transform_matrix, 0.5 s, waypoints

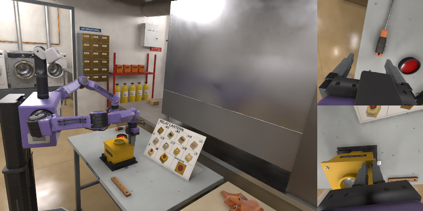R 583 -67 149, -1 0 -100, 47 -88 0, 17. L 538 521 92, 0 0 -100, 41 -91 0, 94. Base. Camera 300 -1344 809, 32 90 -28, 95 -31 8
right matrix: 0.884 0.467 -0.006 0.583 0.467 -0.884 -0.003 -0.067 -0.007 0.000 -1.000 0.149; gripper: 0.017
left matrix: 0.910 0.414 -0.001 0.538 0.414 -0.910 0.001 0.521 0.000 -0.001 -1.000 0.092; gripper: 0.094
base: 0.000 0.000 0.000

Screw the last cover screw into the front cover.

right matrix: 0.247 0.969 -0.011 0.582 0.969 -0.247 -0.006 -0.067 -0.008 -0.009 -1.000 0.149
